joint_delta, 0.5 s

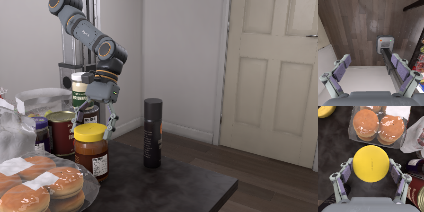R joints 17 24 52 -7 -62 77, 480 -544 128, 8 -50 -86, -99 -17 1, 88. L joints -2 134 119 129 -69 22, 401 337 578, 0 0 -100, 0 -100 0, 106. Torso joints 940. Camera 1095 -1149 472, -53 80 -30, 83 56 2

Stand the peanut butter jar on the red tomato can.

R468520586527446496487 L504492501493495503500
